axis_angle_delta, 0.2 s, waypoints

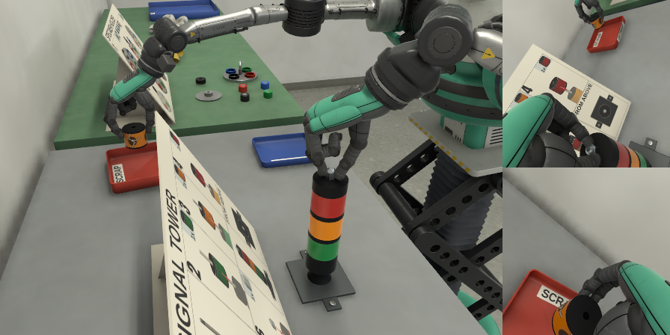R 751 -92 109, -1 -1 -100, 99 11 -1, 43, tips 15 17 124, 24 76 125, 6 75 126, -10 43 56, -22 42 51. L 433 300 216, 0 1 -100, -83 56 0, 1, tips 15 -36 124, 16 -59 126, 7 -44 66, -9 -41 58, -21 -41 52. Base. Camera 614 761 518, -12 -84 -53, -99 15 -1

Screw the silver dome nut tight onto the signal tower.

right position: 0.0 -0.1 0.0; gripper: 2.8; thumb: 0.1 1.5 -0.3; index: -0.1 -0.7 -0.1; middle: 0.0 -0.7 -0.2; ring: 0.0 0.0 0.0; little: 0.0 0.0 0.0
left position: 0.0 -0.1 0.1; rotation: -0.02 0.01 -1.00 28.0; gripper: 0.0; thumb: 0.1 -1.3 -0.4; index: 0.2 1.3 -0.5; middle: 0.0 0.0 -0.2; ring: -0.1 -0.1 -0.1; little: 0.0 -0.1 -0.1
base: 0.0 0.0 0.0
